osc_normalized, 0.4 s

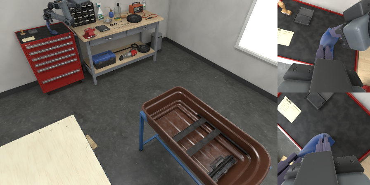R 598 120 1133, 38 26 -89, 55 -84 0, 4. L 526 175 1156, 66 -18 -73, -27 -96 0, 8. Base. Camera -1779 1496 2049, 40 -62 -68, -84 -55 0

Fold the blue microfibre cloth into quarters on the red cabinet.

[-0.142, -0.357, 0.403, -0.013, 0.022, -0.092, 0.97, -0.187, -0.398, 0.359, 0.014, 0.050, -0.172, 0.86, 0.000, 0.000, 0.000]
